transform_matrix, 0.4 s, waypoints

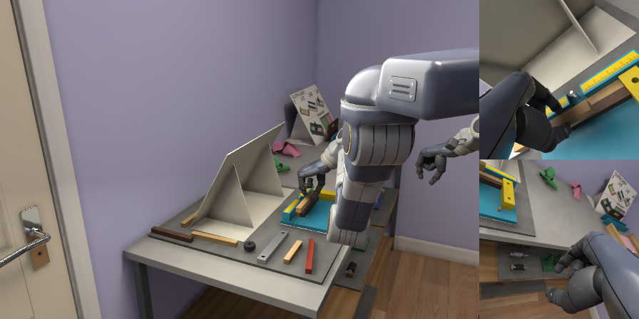R 376 -255 146, 18 2 -98, 97 13 18, 11, tips 15 28 124, 15 65 125, 6 44 74, -10 40 66, -22 39 60. L 536 60 87, 3 4 -100, -75 -66 -5, 3, tips 15 -33 124, 16 -58 125, 6 -45 63, -10 -42 57, -22 -41 51. Base. Camera -435 667 596, 88 -34 -32, -37 -93 -4
right matrix: -0.137 0.975 0.176 0.376 0.991 0.135 0.023 -0.255 -0.002 0.177 -0.984 0.146; gripper: 0.011; thumb: 0.015 0.028 0.124; index: 0.015 0.065 0.125; middle: 0.006 0.044 0.074; ring: -0.010 0.040 0.066; little: -0.022 0.039 0.060
left matrix: 0.656 -0.754 0.027 0.536 -0.754 -0.655 0.042 0.060 -0.014 -0.048 -0.999 0.087; gripper: 0.003; thumb: 0.015 -0.033 0.124; index: 0.016 -0.058 0.125; middle: 0.006 -0.045 0.063; ring: -0.010 -0.042 0.057; little: -0.022 -0.041 0.051
base: 0.000 0.000 0.000

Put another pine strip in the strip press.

right matrix: -0.137 0.975 0.176 0.376 0.991 0.135 0.023 -0.255 -0.001 0.177 -0.984 0.146; gripper: 0.010; middle: 0.006 0.043 0.074; ring: -0.010 0.041 0.065; little: -0.021 0.039 0.060
left matrix: 0.646 -0.764 0.014 0.545 -0.763 -0.645 0.035 0.002 -0.018 -0.033 -0.999 0.075; gripper: 0.000; thumb: 0.018 -0.059 0.113; index: 0.021 -0.033 0.113; little: -0.021 -0.041 0.052
base: 0.000 0.000 -0.001
